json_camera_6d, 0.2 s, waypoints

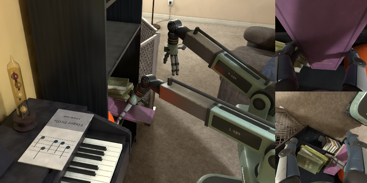R 187 -142 1606, -4 85 53, 31 52 -80, 126, tips 0 -75 146, 12 74 147, -12 74 147. L -64 96 1499, -48 60 64, -35 54 -76, 123, tips 0 77 144, 12 -66 147, -12 -61 147. Camera 954, 4 -85 -53
{"right": {"position": [0.187, -0.142, 1.606], "rotation": [0.950, -0.133, 0.284, 0.311, 0.517, -0.797], "gripper": 0.126, "thumb": [0.000, -0.075, 0.146], "index": [0.012, 0.074, 0.147], "middle": [-0.012, 0.074, 0.147]}, "left": {"position": [-0.064, 0.096, 1.499], "rotation": [0.802, 0.596, 0.048, -0.354, 0.538, -0.765], "gripper": 0.123, "thumb": [0.000, 0.077, 0.144], "index": [0.012, -0.066, 0.147], "middle": [-0.012, -0.061, 0.147]}}

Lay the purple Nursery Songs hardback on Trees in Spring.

{"right": {"position": [0.187, -0.142, 1.606], "rotation": [0.950, -0.133, 0.284, 0.311, 0.518, -0.797], "gripper": 0.126, "thumb": [0.000, -0.075, 0.146], "index": [0.012, 0.074, 0.147], "middle": [-0.012, 0.074, 0.147]}, "left": {"position": [-0.073, 0.095, 1.499], "rotation": [0.800, 0.598, 0.051, -0.353, 0.538, -0.765], "gripper": 0.108, "thumb": [0.000, 0.065, 0.148], "index": [0.012, -0.066, 0.147], "middle": [-0.012, -0.041, 0.149]}}
